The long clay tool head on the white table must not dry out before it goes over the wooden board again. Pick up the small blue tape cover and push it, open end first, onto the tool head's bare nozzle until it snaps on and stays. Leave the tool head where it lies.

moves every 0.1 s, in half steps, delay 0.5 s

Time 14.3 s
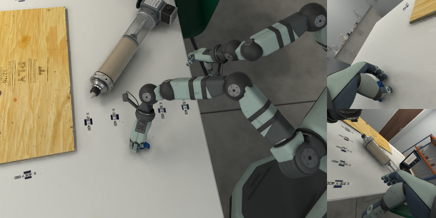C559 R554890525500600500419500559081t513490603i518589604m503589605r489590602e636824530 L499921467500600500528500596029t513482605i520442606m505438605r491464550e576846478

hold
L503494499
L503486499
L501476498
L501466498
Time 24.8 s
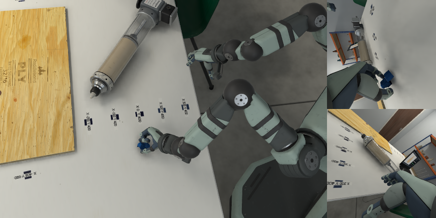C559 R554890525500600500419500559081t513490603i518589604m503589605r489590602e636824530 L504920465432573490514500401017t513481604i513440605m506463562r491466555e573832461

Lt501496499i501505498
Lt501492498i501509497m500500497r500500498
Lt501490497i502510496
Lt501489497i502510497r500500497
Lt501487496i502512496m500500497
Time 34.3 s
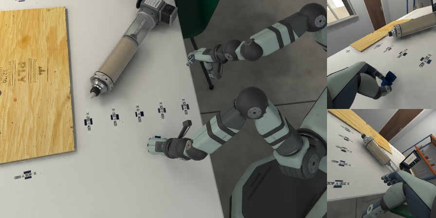C559 R554890525500600500419500559081t513490603i518589604m503589605r489590602e636824530 L517915465511589544599493488008t513476605i513448605m506463554r492465548e579820447

L446492522494504522500
L448492523494504522500
L448494523494504522500
L449494524494504522500
L451496525496504523500e481536521
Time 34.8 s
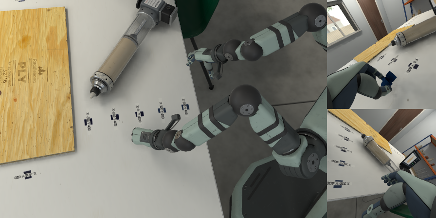C559 R554890525500600500419500559081t513490603i518589604m503589605r489590602e636824530 L500913472493592539597515483008t513476605i513448605m506463554r492465548e574825452

L452496528496504523500
L452496528494504522500
L454498529494506522500
L454500529494506522500
L453500530494504522500
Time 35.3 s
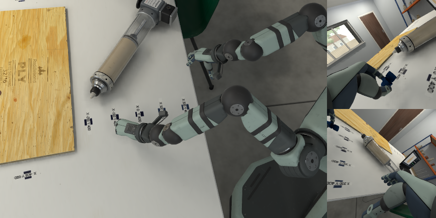C559 R554890525500600500419500559081t513490603i518589604m503589605r489590602e636824530 L486912477478591536593531478008t513476605i513448605m506463554r492465548e571831455

L453498533494504522500
L457498535494504522500
L459498536496504523500
L461498535497504521500
L466500531496504519500
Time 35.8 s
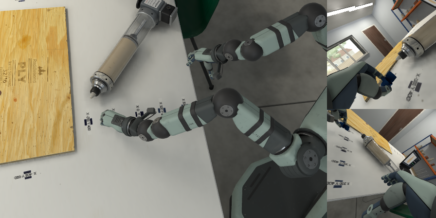C559 R554890525500600500419500559081t513490603i518589604m503589605r489590602e636824530 L470912486460586532582549471008t513476605i513448605m506463554r492465548e565843460

L473500526496504516500
L481500521498502512500
L490500513498500508500
hold
hold
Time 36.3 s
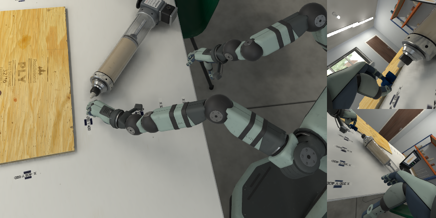C559 R554890525500600500419500559081t513490603i518589604m503589605r489590602e636824530 L457912495446578531570562466008t513476605i513448605m506463554r492465548e560857462

hold
hold
hold
L505496503500502500500
L509496505499504502500
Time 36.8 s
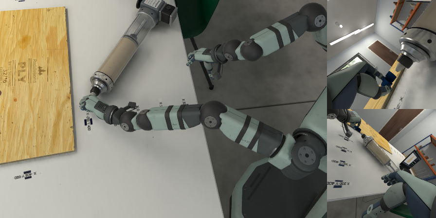C559 R554890525500600500419500559081t513490603i518589604m503589605r489590602e636824530 L453912499440575530565567463008t513476605i513448605m506463554r492465548e559862462

L509496508
L511498509497502501500
L510498510497502501500
L510496510
L510496510500502500500
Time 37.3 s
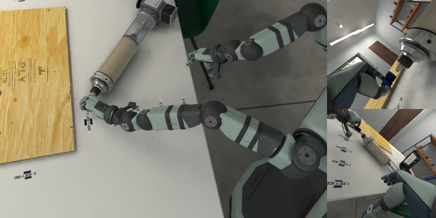C559 R554890525500600500419500559081t513490603i518589604m503589605r489590602e636824530 L453912499440575530565567463008t513476605i513448605m506463554r492465548e559862462

L508496509
L508498509500502500500
L508500509
L508498509
L508498509
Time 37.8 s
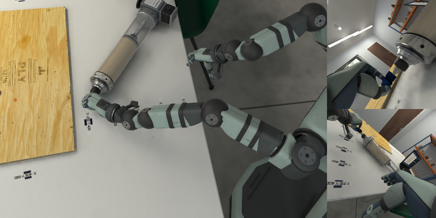C559 R554890525500600500419500559081t513490603i518589604m503589605r489590602e636824530 L455912501440575530563566460008t513476605i513448605m506463554r492465548e560861463

L507496508
L504498505
L502496504
L503498502
hold
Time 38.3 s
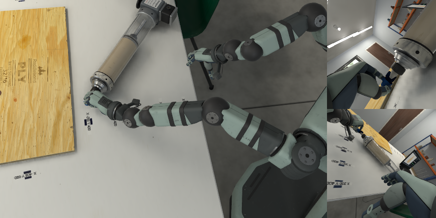C559 R554890525500600500419500559081t513490603i518589604m503589605r489590602e636824530 L456912504441575531563566460008t513476605i513448605m506463554r492465548e561861465

hold
hold
hold
L504498500
L506498501
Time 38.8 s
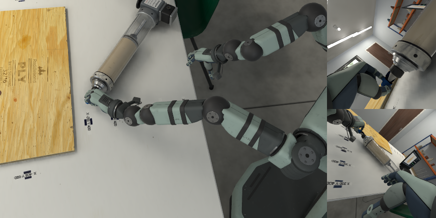C559 R554890525500600500419500559081t513490603i518589604m503589605r489590602e636824530 L457912505441575531563566460008t513476605i513448605m506463554r492465548e561861465

L507498504
L506498506
L506498506
L506498506
L508496507
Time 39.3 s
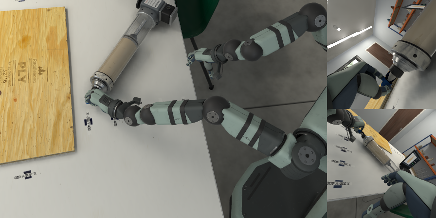C559 R554890525500600500419500559081t513490603i518589604m503589605r489590602e636824530 L457912505441575531563566460008t513476605i513448605m506463554r492465548e561860465

L508496507
L506498506
L504498505
L504498505
L505496503
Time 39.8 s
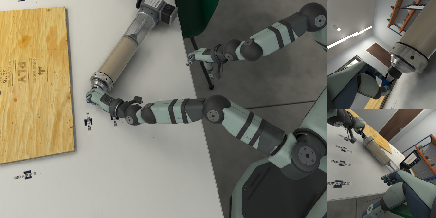C559 R554890525500600500419500559081t513490603i518589604m503589605r489590602e636824530 L458912507441575531563566460008t513476605i513448605m506463554r492465548e562860466

L505496503
L505496503
L505498503
hold
L505498503
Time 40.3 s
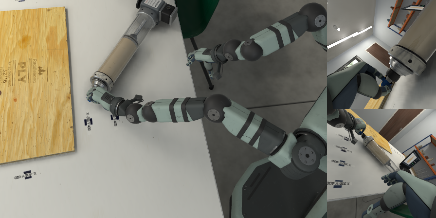C559 R554890525500600500419500559081t513490603i518589604m503589605r489590602e636824530 L458912508441575531563566460008t513476605i513448605m506463554r492465548e562860467

hold
L503496502
L503496502
hold
L506498501
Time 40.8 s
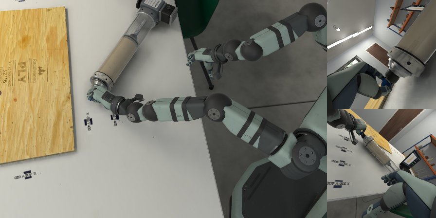C559 R554890525500600500419500559081t513490603i518589604m503589605r489590602e636824530 L459912509441575531563566460008t513476605i513448605m506463554r492465548e562860467

L505496503
hold
L503498502
L504498500
L505498503
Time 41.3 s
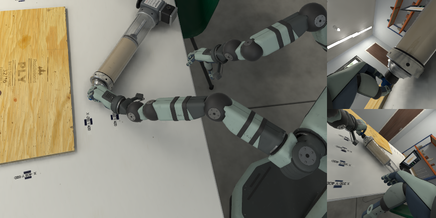C559 R554890525500600500419500559081t513490603i518589604m503589605r489590602e636824530 L459912509441575531563566460008t513476605i513448605m506463554r492465548e563860468

hold
hold
hold
L503496502t500495499i501504499
Lt500499500i500501500
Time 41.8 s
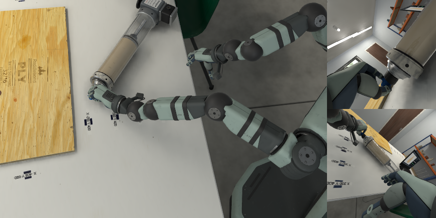C559 R554890525500600500419500559081t513490603i518589604m503589605r489590602e636824530 L459912510441575531563566460008t513476605i513448605m506463554r492465548e563860468

Lt500501500i500499500
hold
Lt500501500i500499500
Li500498500
Lt501503500i500495500
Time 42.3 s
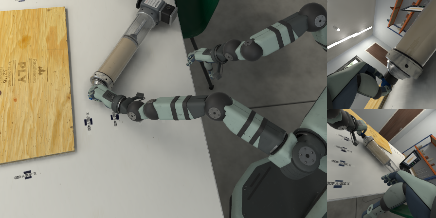C559 R554890525500600500419500559081t513490603i518589604m503589605r489590602e636824530 L460912510441575531563566460008t512476605i513448605m506463554r492465548e563860468

Lt501507500i500490500m500501502r500501503
Lt501511499i500486499m500502504r500501504
Lt500511500i500488500m500501506r500501505
Lt500506500i500493500m500500505r500500504
Li500498500m500499504r500500503
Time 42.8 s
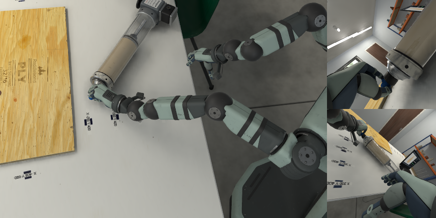C559 R554890525500600500419500559081t513490603i518589604m503589605r489590602e636824530 L460912510441575531563566460012t512479605i513446605m506463554r492465548e563860468

Lr500500502
hold
L504496498m500500501
L508490493
L512480486
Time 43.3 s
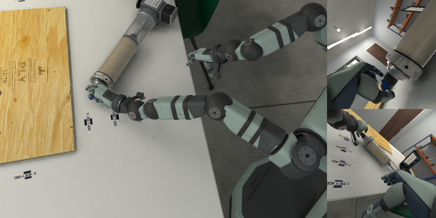C559 R554890525500600500419500559081t513490603i518589604m503589605r489590602e636824530 L460912511441575531563566460030t512490605i513431605m506464560r492466554e563860468

L515472478
L517466471t500502500i500498501
L521462468t500506500i500494501
L522458466t500502500i500498500e518460501
L522456466t500504500i500497500
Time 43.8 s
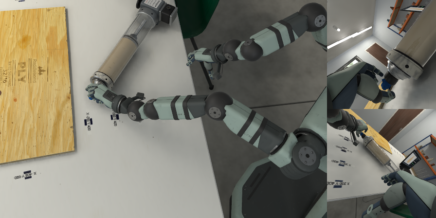C559 R554890525500600500419500559081t513490603i518589604m503589605r489590602e636824530 L460911509441575531563566460030t513490605i513431605m506464562r492466555e564857468

L522456469t500506500i500495500
L522456469t500509500i500491500
L522458469t500511500i500489500
L520462470t500511498i500489498
L518468476t500509498i500492498
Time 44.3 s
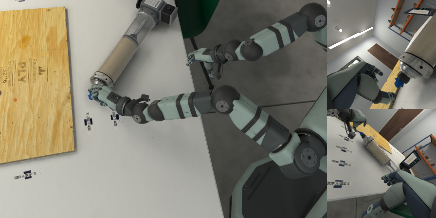C559 R554890525500600500419500559081t513490603i518589604m503589605r489590602e636824530 L465902501441575531563566460035t512493605i513428606m505464562r492466555e568845468

L515474481
L512482486
L507490492i500499500
hold
L502498501
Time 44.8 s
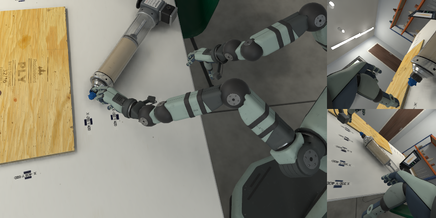C559 R554890525500600500419500559081t513490603i518589604m503589605r489590602e636824530 L470891493441575531563566460055t512506604i513414605m505464562r492466555e573835465

hold
hold
hold
hold
hold
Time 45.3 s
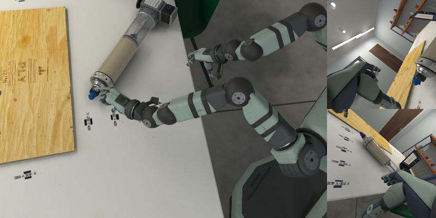C559 R554890525500600500419500559081t513490603i518589604m503589605r489590602e636824530 L471888490441575531563566460061t512511603i513411604m505464562r492466555e574833465

hold
hold
hold
hold
hold
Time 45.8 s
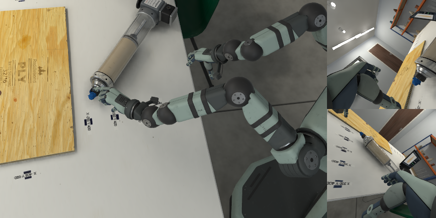C559 R554890525500600500419500559081t513490603i518589604m503589605r489590602e636824530 L471888491441575531563566460061t512511603i513411604m505464562r492466555e574833465

hold
hold
hold
hold
hold
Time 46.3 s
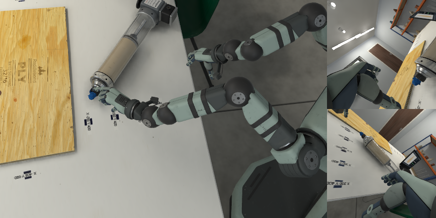C559 R554890525500600500419500559081t513490603i518589604m503589605r489590602e636824530 L471888491441575531563566460061t512511603i513411604m505464562r492466555e574834465

hold
hold
hold
hold
hold
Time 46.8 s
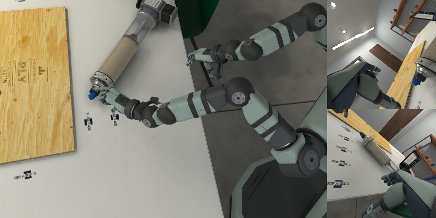C559 R554890525500600500419500559081t513490603i518589604m503589605r489590602e636824530 L471888491441575531563566460061t512511603i513411604m505464562r492466555e574834465

hold
hold
hold
hold
hold
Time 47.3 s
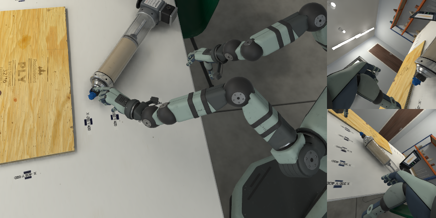C559 R554890525500600500419500559081t513490603i518589604m503589605r489590602e636824530 L471888491441575531563566460061t512511603i513411604m505464562r492466555e574833465

hold
hold
hold
hold
hold
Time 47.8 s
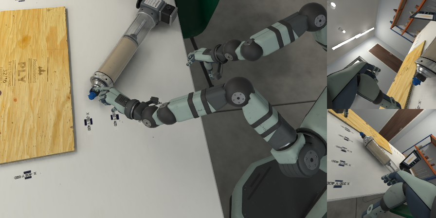C559 R554890525500600500419500559081t513490603i518589604m503589605r489590602e636824530 L471888491441575531563566460061t512511603i513411604m505464562r492466555e574833465

hold
hold
hold
hold
hold
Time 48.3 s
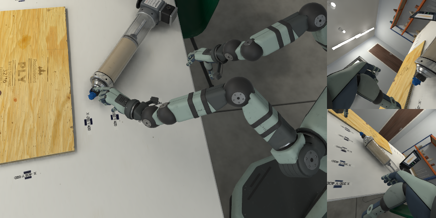C559 R554890525500600500419500559081t513490603i518589604m503589605r489590602e636824530 L471888491441575531563566460061t512511603i513411604m505464562r492466555e574833465

hold
hold
hold
hold
hold
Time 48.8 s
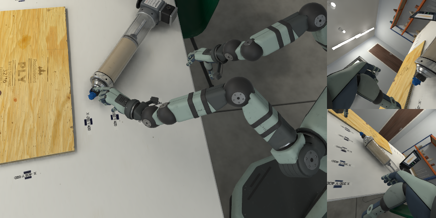C559 R554890525500600500419500559081t513490603i518589604m503589605r489590602e636824530 L471888491441575531563566460061t512511603i513411604m505464562r492466555e574833465

hold
hold
hold
hold
hold
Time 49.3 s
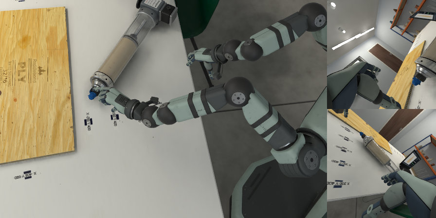C559 R554890525500600500419500559081t513490603i518589604m503589605r489590602e636824530 L471888491441575531563566460061t512511603i513411604m505464562r492466555e574833465

hold
hold
hold
hold
hold
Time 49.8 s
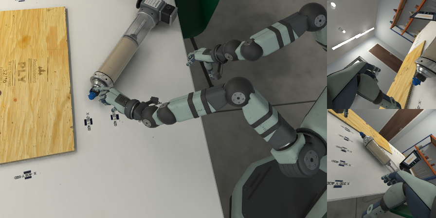C559 R554890525500600500419500559081t513490603i518589604m503589605r489590602e636824530 L471888491441575531563566460061t512511603i513411604m505464562r492466555e574833465

hold
hold
hold
hold
hold
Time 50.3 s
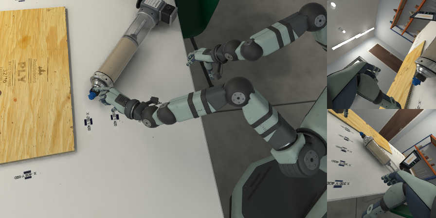C559 R554890525500600500419500559081t513490603i518589604m503589605r489590602e636824530 L471888491441575531563566460061t512511603i513411604m505464562r492466555e574833465

hold
hold
hold
hold
hold
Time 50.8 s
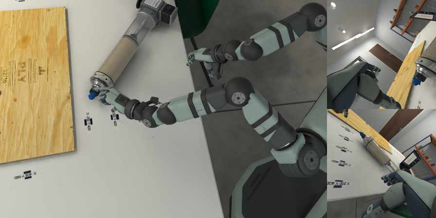C559 R554890525500600500419500559081t513490603i518589604m503589605r489590602e636824530 L471888491441575531563566460061t512511603i513411604m505464562r492466555e574833465

done
